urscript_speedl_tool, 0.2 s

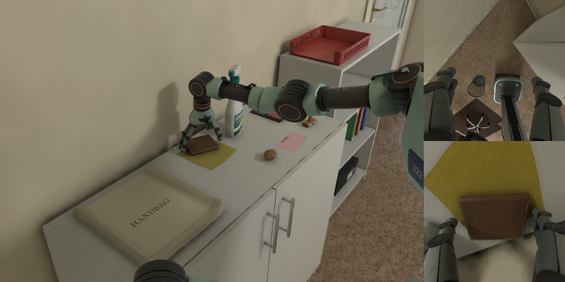R -41 753 1222, -4 100 9, -90 1 -43, 126, tips 0 -75 146, 12 74 147, -12 74 147. L -65 653 314, 0 100 0, -10 0 100, 126, tips 0 75 145, 12 -74 147, -12 -74 147. Camera 778, 0 52 85, 100 0 0

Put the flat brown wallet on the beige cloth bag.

speedl(in_tool([0.004, -0.001, 0.006, 0.00, 0.00, 0.00]), a=5) # right
rq_move(0) # right
set_thumb([0.000, 0.000, 0.000]) # right
set_index([0.000, 0.000, 0.000]) # right
set_middle([0.000, 0.000, 0.000]) # right
speedl(in_tool([0.000, 0.000, 0.000, 0.00, 0.00, 0.00]), a=5) # left
rq_move(0) # left
set_thumb([0.000, 0.000, 0.000]) # left
set_index([0.000, 0.000, 0.000]) # left
set_middle([0.000, 0.000, 0.000]) # left
